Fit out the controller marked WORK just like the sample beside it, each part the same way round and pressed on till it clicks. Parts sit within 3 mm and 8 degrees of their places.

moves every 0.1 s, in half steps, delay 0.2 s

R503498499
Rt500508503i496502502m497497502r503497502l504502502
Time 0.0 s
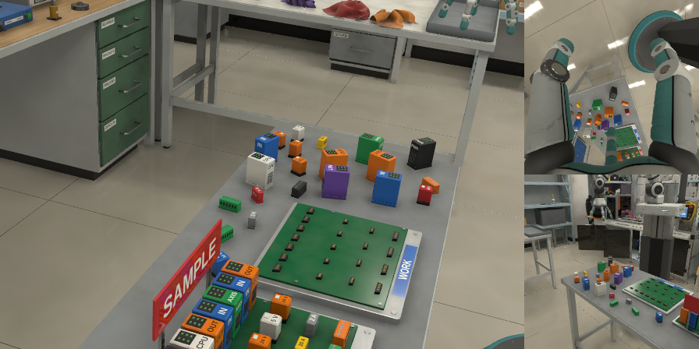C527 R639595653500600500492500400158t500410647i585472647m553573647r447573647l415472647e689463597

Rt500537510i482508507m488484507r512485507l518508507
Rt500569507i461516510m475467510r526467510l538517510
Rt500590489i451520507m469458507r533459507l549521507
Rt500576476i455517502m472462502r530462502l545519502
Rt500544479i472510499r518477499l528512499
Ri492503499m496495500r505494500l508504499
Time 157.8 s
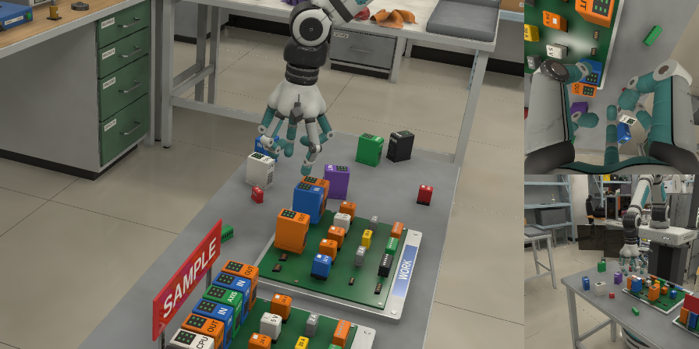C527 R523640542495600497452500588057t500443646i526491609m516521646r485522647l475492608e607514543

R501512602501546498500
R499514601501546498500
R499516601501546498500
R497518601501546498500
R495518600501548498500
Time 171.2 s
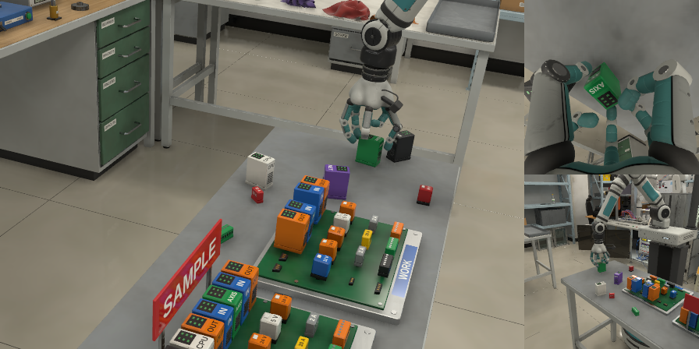C527 R574661616500600500413500550057t500442647i526491609m515521647r485521647l475492608e619515579

Rt500509500m498497500r502497500
hold
Rm498497500r502497500
Rm498497500r502497500
Rm498497500r502497500
Rm498496500r502497500
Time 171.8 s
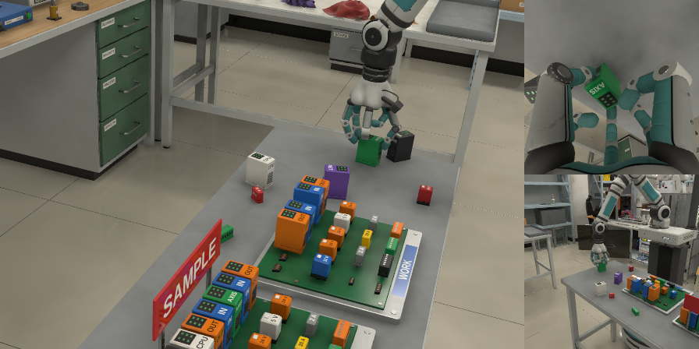C527 R574661616500600500413500550048t500450647i526491609m513519647r486519647l475492608e619515579

Rt500501499m498497500r502497500
Rm497496499r503496499
Rm497495498r503495499
Rt500503499m497495498r504495498
Rt500505499m497495498r503495497
Rt500507498m498496498r502497498
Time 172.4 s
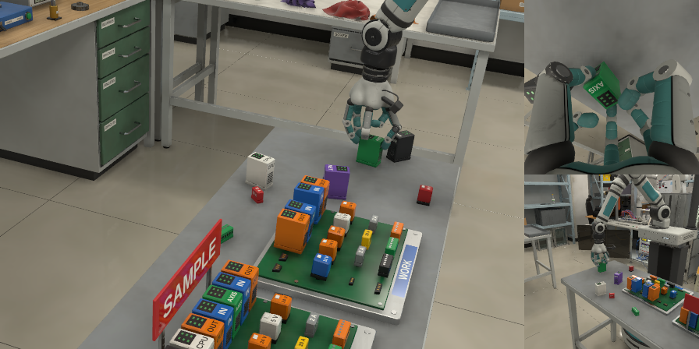C527 R574661616500600500413500550042t500449647i526491609m511515647r489515647l475492608e619515579

Rt500509498m498497498r501499498
R503496499
R501490498
R495480491
R486470481
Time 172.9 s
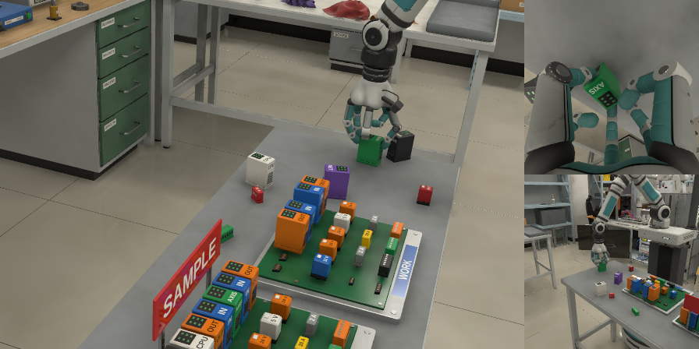C527 R574661616500600500413500550041t500451646i526491609m510515647r490516647l475492608e619515579

R471456455
R458446428
R453444411500498500500
R454448403498494499500
R457452400498494499500
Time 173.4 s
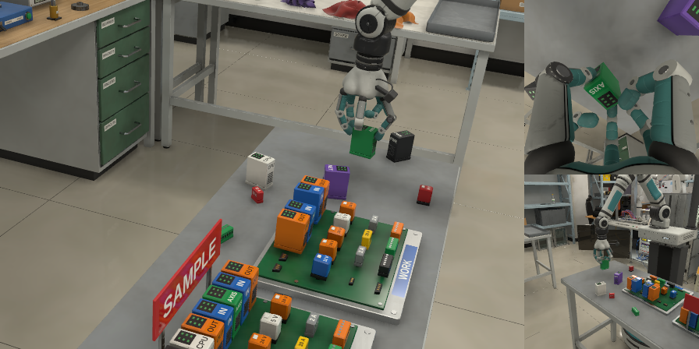C527 R566650604500600501413500550041t500451646i526491609m510515647r490516646l475492608e621510571

R458454398497494501500
R459458396497492501500
R459462396500492500500
R458466393500492500500
R458470393497492501500
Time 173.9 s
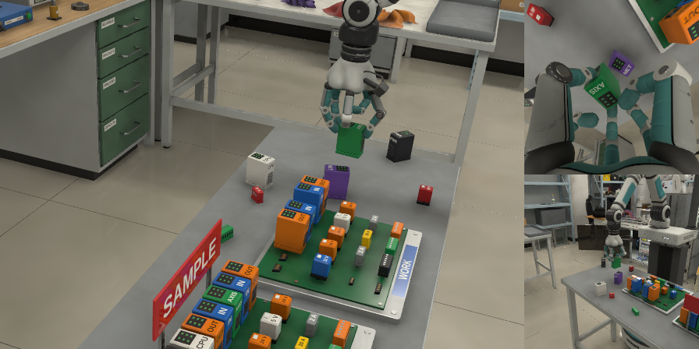C527 R553638575500600500410500544041t500451646i526491609m510515647r490516646l475492608e623504556

R456476393497492501500
R453484394498492499500
R451492395498492499500
R448498400497492501500
R451508415
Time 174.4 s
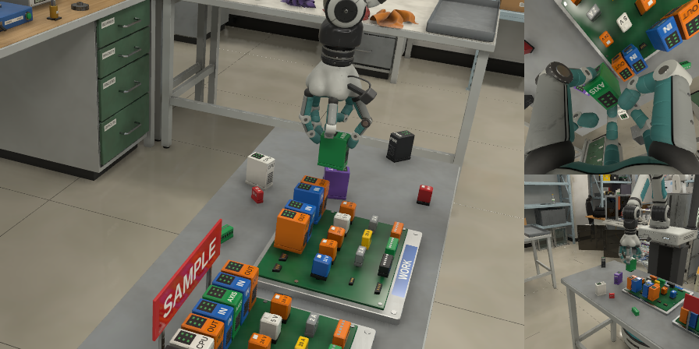C527 R540632545501600501407500537041t500451646i526491609m510515647r490516646l475492608e620505544

R457516432497498501500
R468516456
R483512478
R494506493
hold
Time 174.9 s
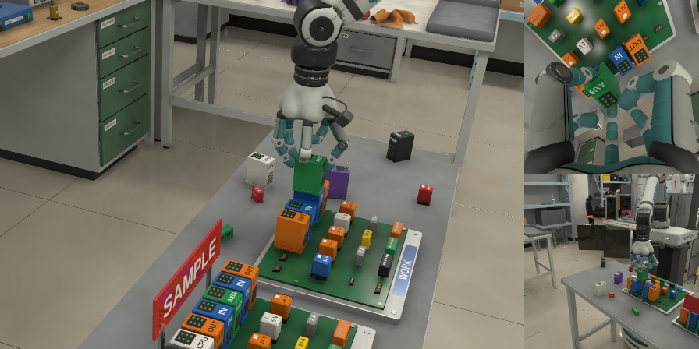C527 R528635526500600500406500534041t500451646i526491609m510515647r490516646l475492608e610512536

hold
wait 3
R503496503
hold
R503498503
hold
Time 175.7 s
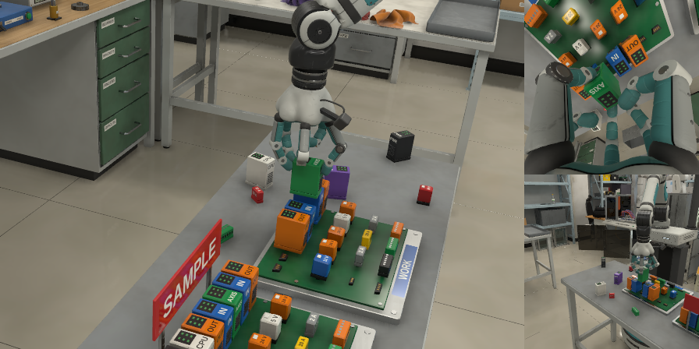C527 R528636525500600499406500534041t500451646i526491609m510515647r490516646l475492608e609513536

hold
R504500502499500502500
R504506502498498504500
R504518502
R504530502499500502500
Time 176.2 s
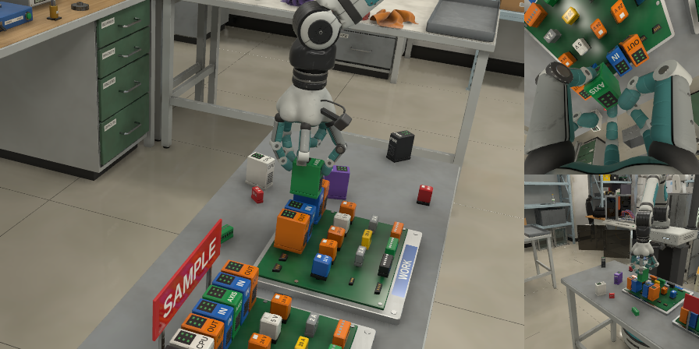C527 R528637525499600499406500534041t500451646i526491609m510515647r490516646l475492608e609513536

R502546501
R502556501
R502552501
R502540501
R504526502
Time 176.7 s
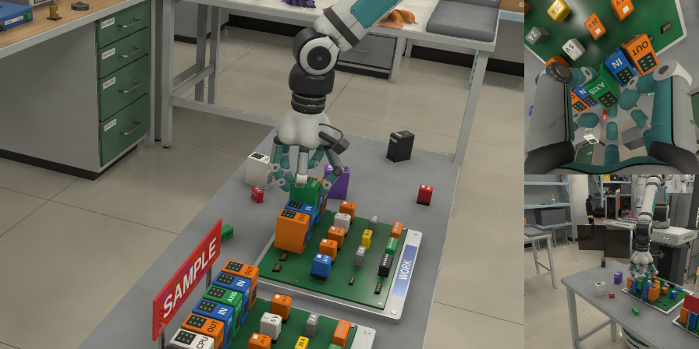C527 R528649525498600499406499534041t500451646i526491609m510515647r490516646l475492608e605517535

R504516502
R502508501
R502506501
hold
hold
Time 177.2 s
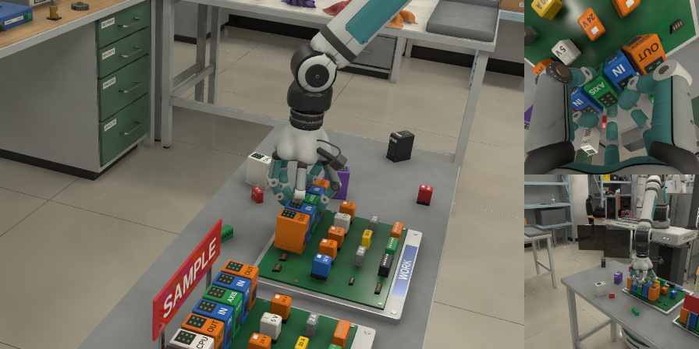C527 R528655525498600499406499534041t500451646i526491609m510515647r490516646l475492608e601520535

hold
Rt500490500m502503500r498503500
Rt500487500
Rt500486500r498503500
Rt500496500m503503500r497503500
Rt500503501m503503500r497503500
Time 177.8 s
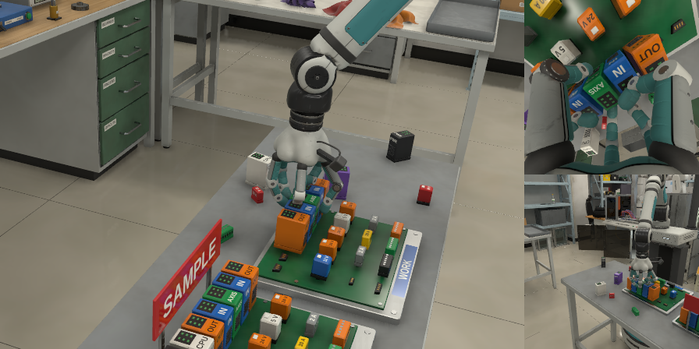C527 R528656525498600499406499534051t500442646i526491609m511517647r489518646l475492608e601521535

Rm503503500
Rm503502500r498502501
hold
Rm501501500
hold
hold
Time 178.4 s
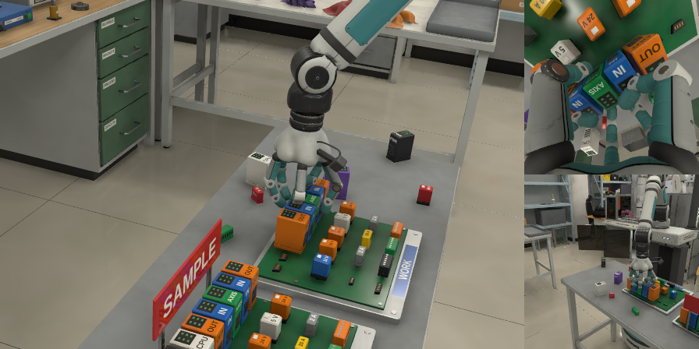C527 R528656525498600499406499534057t500443647i526491609m516521647r485521647l475492608e601521535

R504480502
R504458506
R504436528500504500500
R502428553500508500500
R493444584501512498500
R482468610501516498500
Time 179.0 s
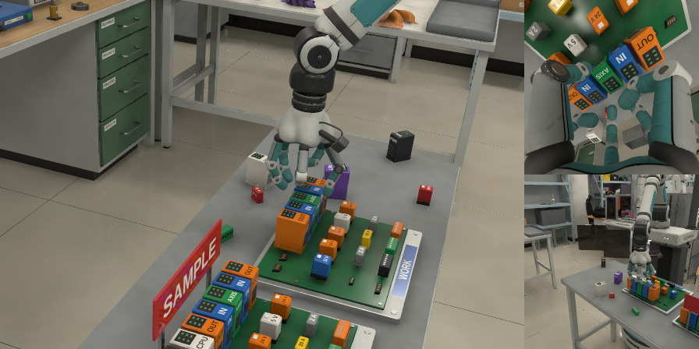C527 R528645530498600499407498536057t500443647i526491609m516521647r485522647l475492608e605516537

R471490620501516498500
R467506621501514498500
R461522614501514498500
R455534607503514499500
R454542589502512501500
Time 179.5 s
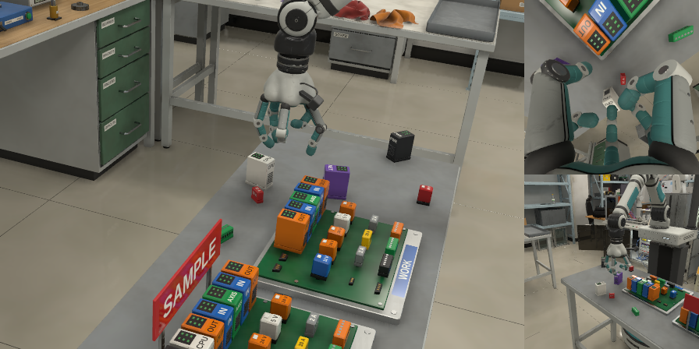C527 R521641560499600499412500548057t500443647i526491609m516521647r485522647l475492608e604517549

R457544567502508501500
R469538537502504501500
R483528515
R494512504
hold
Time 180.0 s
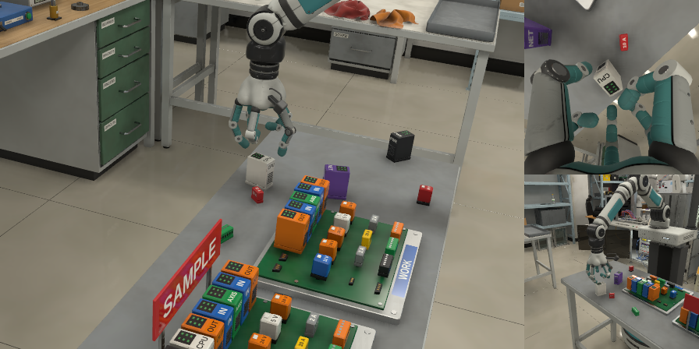C527 R510652578501600499416501555057t500443647i526491609m516521647r485522647l475492608e593532559

hold
hold
R502518501500502500500
R502536501
R502536501
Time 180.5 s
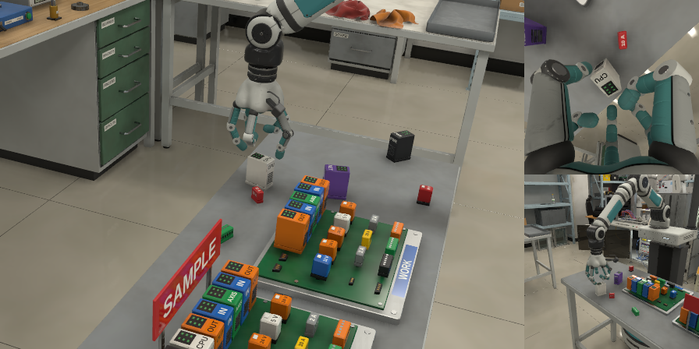C527 R509654579500600500417500555057t500443647i526491609m516521647r485522647l475492608e592534560

R502522501
R502510501
hold
hold
Rt500508500m498497500r502497500
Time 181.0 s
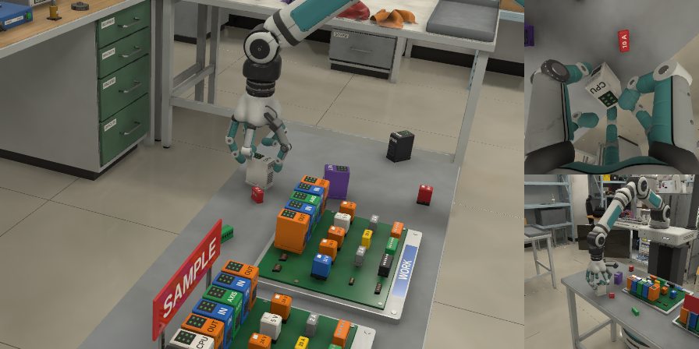C527 R509661579500600500417500556057t500443647i526491609m516521647r485522647l475492608e589538560

hold
Rm498497500r502497500
Rm498497500r502496500
Rm498497500r502496500
Rm498497500r502497500
Rt500501500m498497500r502497499
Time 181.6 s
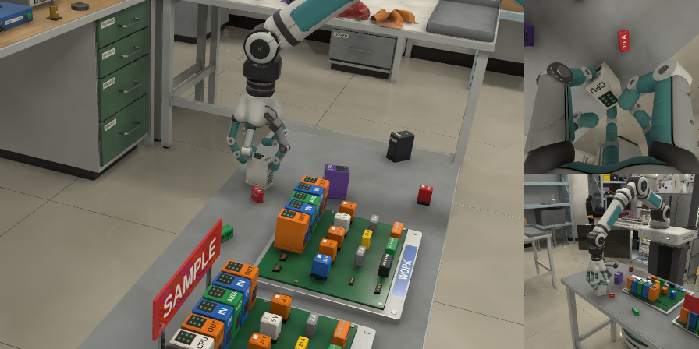C527 R509661579500600500417500556046t500450647i526491609m513518647r487518647l475492608e589538560

Rr503495498
Rt500502499m498497499r504494497
Rt500504499m497496498r504494497
Rt500505498m497496498r504495497
Rt500507498
Rt500508498r502496497
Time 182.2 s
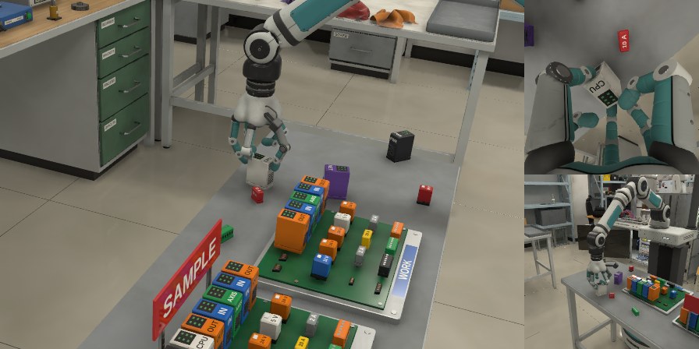C527 R509661579500600500417500556041t500449647i526491609m511515647r490514647l475492608e589538560

R504494502
R503488499
R502474494
R504458484
R508434460500498500500
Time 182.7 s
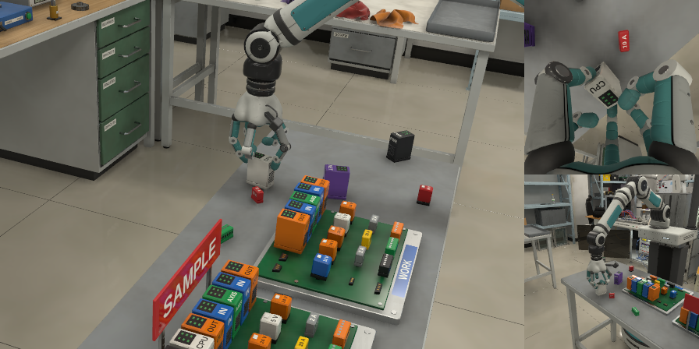C527 R509660578500600500417500556041t500451646i526491609m510515647r490515646l475492608e590538560

R510416430
R513418406500496500500
R516432394500494500500
R517446388498492499500
R516456383498492499500
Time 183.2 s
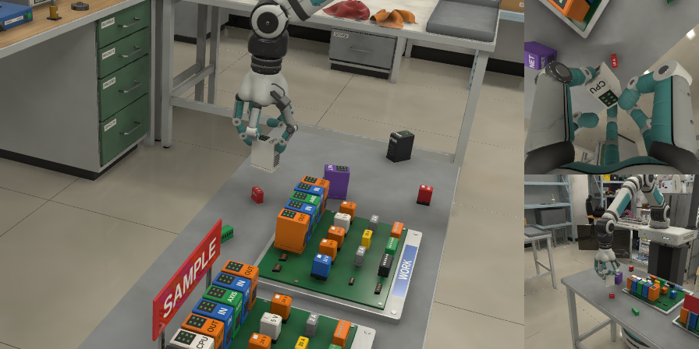C527 R511643563500600500416499554040t500451646i526491609m510515647r490515646l475492608e597526552

R518466380498490499500
R521476377498490499500
R522488375498490499500
R519498378498488499500
R518506390498486499500
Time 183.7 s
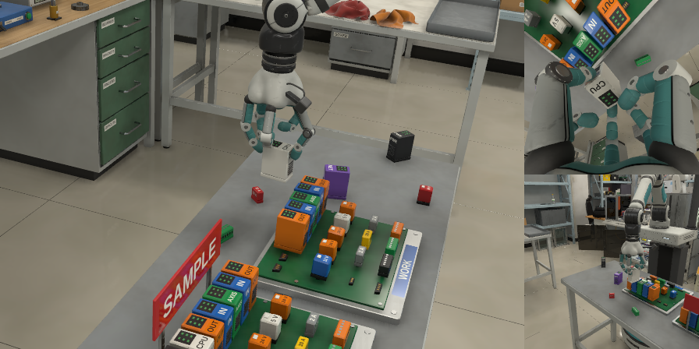C527 R515632530500600500412500547040t500451646i526491609m510515647r490515646l475492608e603518538

R514512408498488499500
R510514439498492499500
R507514468500494500500
R505506487
R503500497
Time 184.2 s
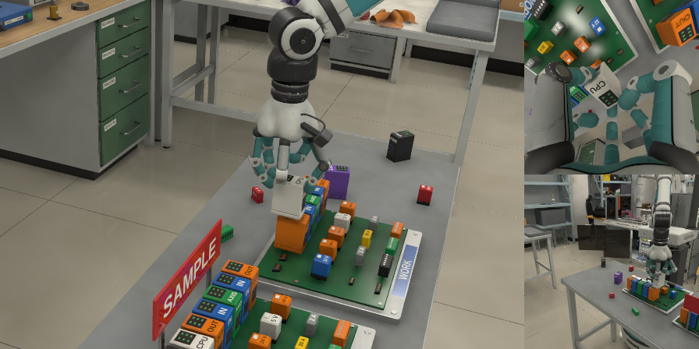C527 R519635502501600500407501537040t500451646i526491609m510515647r490515646l475492608e603520526

R504498502498500499500
hold
R501496503
hold
R504502502497500503500
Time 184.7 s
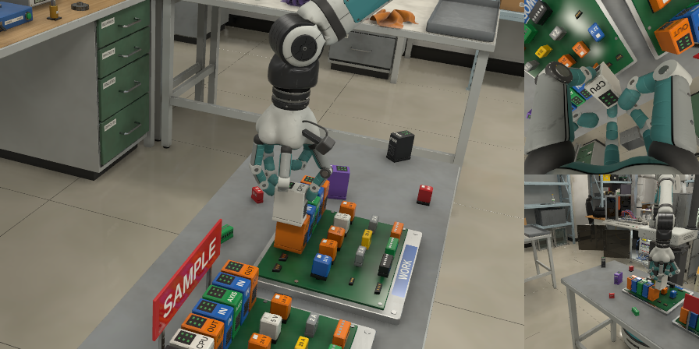C527 R519636500501600499407501536040t500451646i526491609m510515647r490515646l475492608e603521525

R504508502496500505500
R504516502
R502528501
R502546501
R502554501
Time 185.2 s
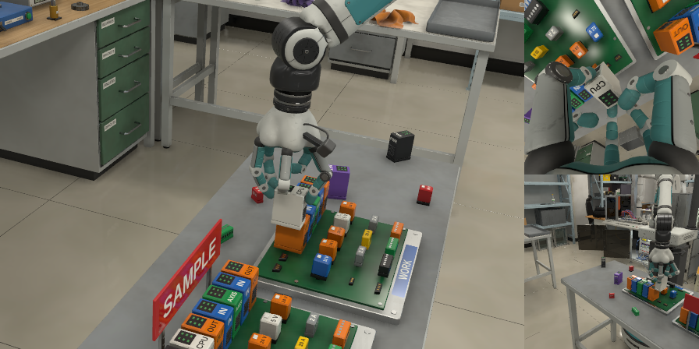C527 R519638500499600498407500536040t500451646i526491609m510515647r490515646l475492608e603521525

R502550501
R502540501
R504528502
R504516502
R504508502
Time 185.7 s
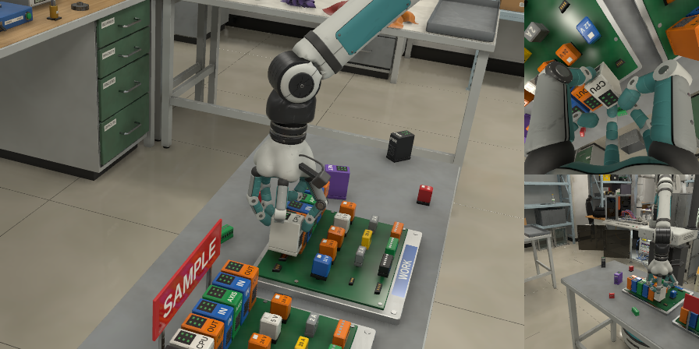C527 R519652500499600498407500536040t500451646i526491609m510515647r490515646l475492608e597527524

R502506501
hold
hold
hold
Rt500490500m502503500r498503500
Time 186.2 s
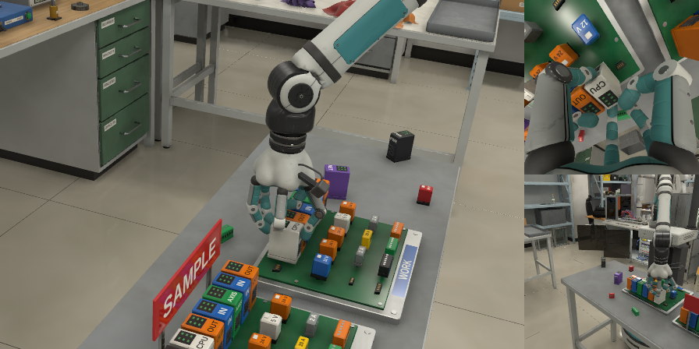C527 R519655500499600498407500536040t500451646i526491609m510515647r490515646l475492608e596529523

Rt500487500
Rt500486500
Rt500496500m503503500r497503500
Rt500503501m503503500r497504500
Rt500505501m503503500r496504501
Rm503503500
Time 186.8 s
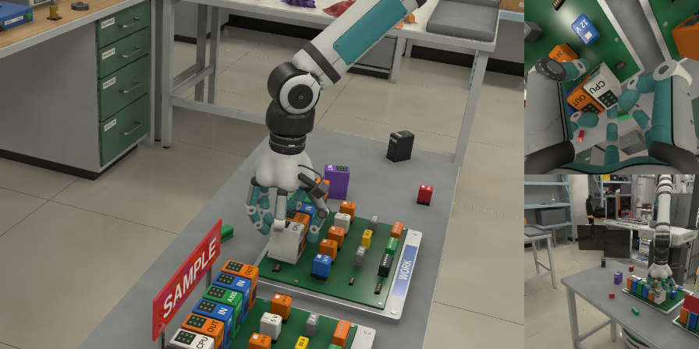C527 R519656500499600498407500536054t500437646i526491609m512518646r488518646l475492608e596529523

Rt500502500
hold
hold
R503480503
R507460509499502502500
R516448528499514502500
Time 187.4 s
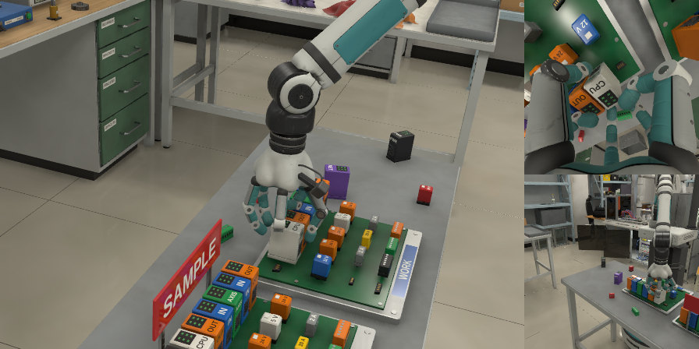C527 R519655500499600498407500536057t500443647i526491609m516521646r485522646l475492608e596529523

R529448551500528500500
R541460573501538498500
R549476590501544498500
R555486597500546500500
R558492596500544500500
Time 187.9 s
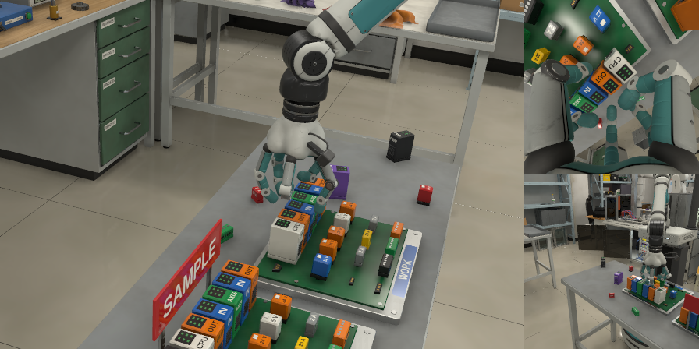C527 R524644511498600498415499553057t500443647i526491609m516521646r485522646l475492608e604518530

R558496596501542498500
R559500596501542498500
R559500596501540498500
R559500596501540498500
R561502597503540499500
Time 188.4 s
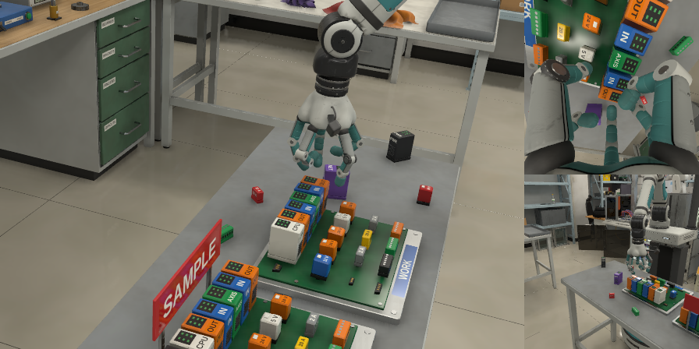C527 R540643538498600498445500583057t500443647i526491609m516521646r485522646l475492608e614509541

R561504597503540499500
R562504595501540498500
R562506595501540498500
R562506595502540501500
R562506595503540499500
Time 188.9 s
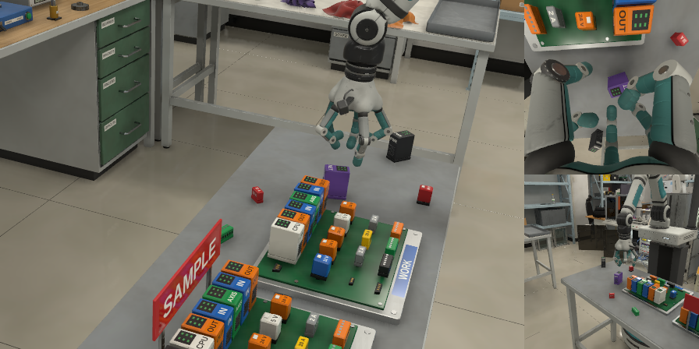C527 R557644565498600499481501598057t500443647i526491609m516521646r485522646l475492608e623504552

R563506593501540498500
R563508593501542498500
R564508592501544498500
R564508592503544499500
R564510590503544499500
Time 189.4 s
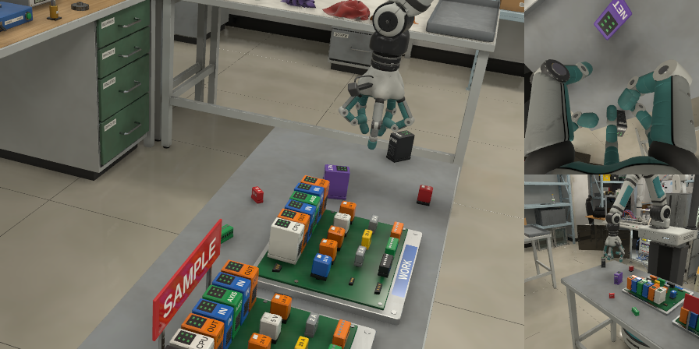C527 R574646591499600499521501598057t500443647i526491609m516521646r485522646l475492608e629503562

R564510585501546498500
R563510583501550498500
R561512577501552498500
R556514563501550498500
R547514543501546498500
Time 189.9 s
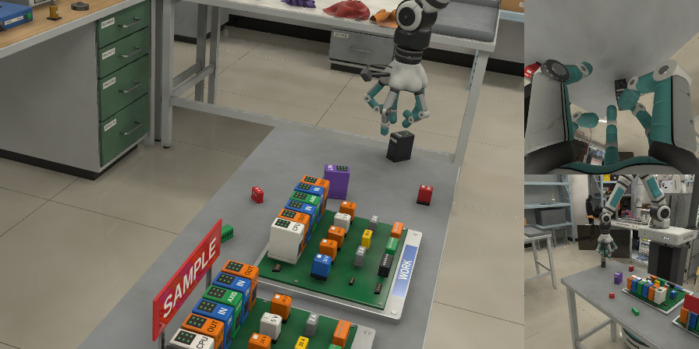C527 R591649615499600500562501579057t500443647i526491609m516521646r485522646l475492608e634504573

R530514521503534499500
R514512504502520501500
R506506496500510500500
hold
hold
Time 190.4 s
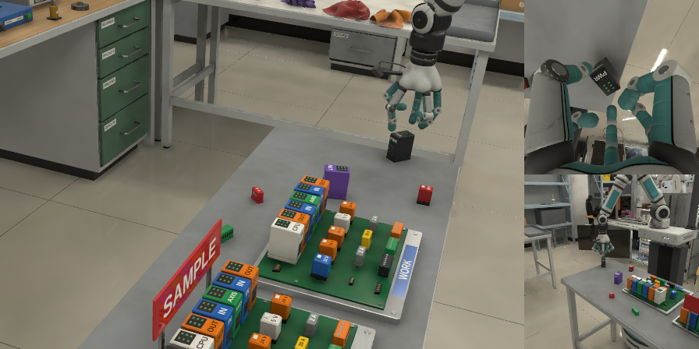C527 R602653625499600500586501551057t500443647i526491609m516521646r485522646l475492608e637506580

hold
hold
hold
R501500498
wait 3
R498502499
R497508503
